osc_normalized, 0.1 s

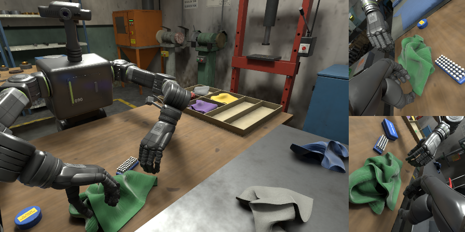R 681 -245 883, 27 7 -96, -2 100 7, 33, tips 15 23 125, 21 71 126, 4 71 126, -13 72 122, -28 73 109. L 640 -47 870, 1 -6 -100, -14 99 -6, 31, tips 15 -24 124, 21 -70 125, 4 -70 125, -13 -71 122, -28 -73 109. Base. Camera 1055 -364 1272, -64 64 -42, 71 70 -2

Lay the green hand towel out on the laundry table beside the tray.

[0.031, 0.036, -0.059, 0.005, -0.021, 0.083, 0.31, 0.000, 0.000, 0.000, 0.000, 0.000, 0.000, 0.000, 0.000, 0.000, 0.000, 0.000, 0.000, 0.000, 0.000, 0.000, 0.006, -0.023, -0.041, 0.002, -0.006, -0.021, 0.34, 0.000, 0.000, 0.000, 0.000, 0.000, 0.000, 0.000, 0.000, 0.000, 0.000, 0.000, 0.000, 0.000, 0.000, 0.000, 0.000, 0.000, 0.000]
